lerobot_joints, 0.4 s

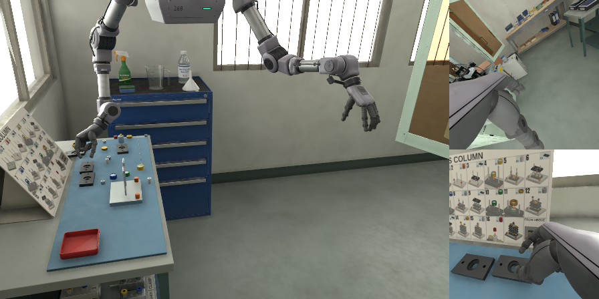R joints -53 12 67 -86 -40 -142, -12 -455 58, 60 -17 -78, -36 -93 -7, 14, tips 15 26 124, 22 67 126, 5 43 74, -11 40 66, -27 38 59. L joints 21 21 78 22 -63 -5, 592 425 266, 0 0 -100, -100 0 0, 96, tips 15 12 123, 26 -105 124, 5 -106 125, -16 -106 122, -40 -102 103. Torso joints 775. Base. Camera 1429 -627 703, -79 46 -41, 49 87 3
{"right_j1.pos": -52.7, "right_j2.pos": 12.2, "right_j3.pos": 66.6, "right_j4.pos": -86.5, "right_j5.pos": -40.0, "right_j6.pos": -142.4, "right_grip.pos": 15, "right_thumb_x.pos": 15.2, "right_thumb_y.pos": 26.0, "right_thumb_z.pos": 124.5, "right_index_x.pos": 22.3, "right_index_y.pos": 67.1, "right_index_z.pos": 125.8, "right_middle_x.pos": 5.0, "right_middle_y.pos": 43.4, "right_middle_z.pos": 73.9, "right_ring_x.pos": -11.3, "right_ring_y.pos": 40.4, "right_ring_z.pos": 66.1, "right_little_x.pos": -27.1, "right_little_y.pos": 37.9, "right_little_z.pos": 59.2, "left_j1.pos": 21.2, "left_j2.pos": 20.7, "left_j3.pos": 78.3, "left_j4.pos": 22.4, "left_j5.pos": -63.3, "left_j6.pos": -4.6, "left_grip.pos": 100, "left_thumb_x.pos": 15.0, "left_thumb_y.pos": 12.0, "left_thumb_z.pos": 123.1, "left_index_x.pos": 25.9, "left_index_y.pos": -105.4, "left_index_z.pos": 124.4, "left_middle_x.pos": 5.0, "left_middle_y.pos": -106.2, "left_middle_z.pos": 125.3, "left_ring_x.pos": -16.1, "left_ring_y.pos": -106.3, "left_ring_z.pos": 121.7, "left_little_x.pos": -39.7, "left_little_y.pos": -102.0, "left_little_z.pos": 103.2, "t1.pos": 774.5, "forward.pos": 0.0, "left.pos": 0.0, "turn_left.pos": 0.0}

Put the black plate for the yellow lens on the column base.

{"right_j1.pos": -50.5, "right_j2.pos": 12.2, "right_j3.pos": 63.3, "right_j4.pos": -87.9, "right_j5.pos": -39.6, "right_j6.pos": -140.7, "right_grip.pos": 30, "right_thumb_x.pos": 15.2, "right_thumb_y.pos": 14.8, "right_thumb_z.pos": 124.5, "right_index_x.pos": 23.4, "right_index_y.pos": 78.3, "right_index_z.pos": 125.8, "right_middle_x.pos": 5.0, "right_middle_y.pos": 43.4, "right_middle_z.pos": 73.4, "right_ring_x.pos": -11.4, "right_ring_y.pos": 40.5, "right_ring_z.pos": 65.6, "right_little_x.pos": -27.1, "right_little_y.pos": 37.9, "right_little_z.pos": 59.2, "left_j1.pos": 21.2, "left_j2.pos": 20.7, "left_j3.pos": 78.3, "left_j4.pos": 22.4, "left_j5.pos": -63.3, "left_j6.pos": -4.6, "left_grip.pos": 100, "left_thumb_x.pos": 15.0, "left_thumb_y.pos": 11.9, "left_thumb_z.pos": 123.1, "left_index_x.pos": 25.9, "left_index_y.pos": -105.4, "left_index_z.pos": 124.4, "left_middle_x.pos": 5.0, "left_middle_y.pos": -106.2, "left_middle_z.pos": 125.3, "left_ring_x.pos": -16.1, "left_ring_y.pos": -106.3, "left_ring_z.pos": 121.7, "left_little_x.pos": -39.7, "left_little_y.pos": -102.0, "left_little_z.pos": 103.2, "t1.pos": 774.5, "forward.pos": 0.0, "left.pos": 0.0, "turn_left.pos": 0.0}
